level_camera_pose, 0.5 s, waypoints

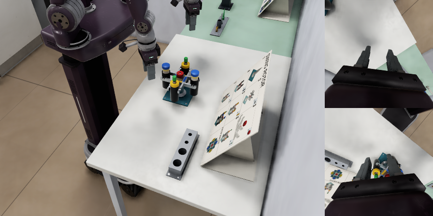R -72 731 888, 1 100 1, -32 -1 95, 45. L 114 737 1245, 0 100 0, -24 0 97, 47. Base. Camera 920, -2 73 69, 100 3 0
R482683472501600501468499595045 L529684561500600500476500597047 B500500500

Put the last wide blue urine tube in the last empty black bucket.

R475683463500600500468500595045
